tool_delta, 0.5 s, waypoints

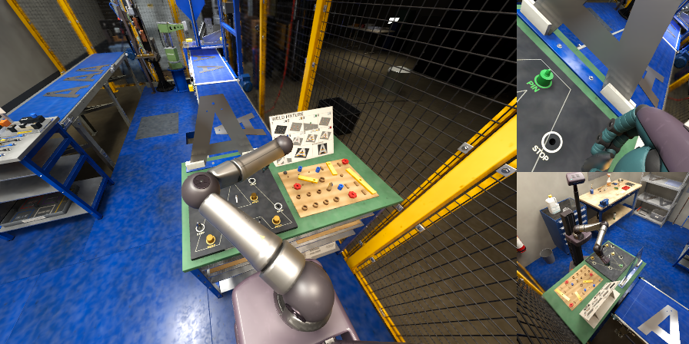R 27 614 620, 0 100 -1, -48 1 88, 11, tips 15 35 123, 23 61 125, 6 60 124, -10 42 56, -22 42 51. Base. Camera 758, 0 72 69, 100 0 0

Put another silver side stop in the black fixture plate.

R549541566499499488489t503524489i497485494m499489494r500499500l501499501 B500500500
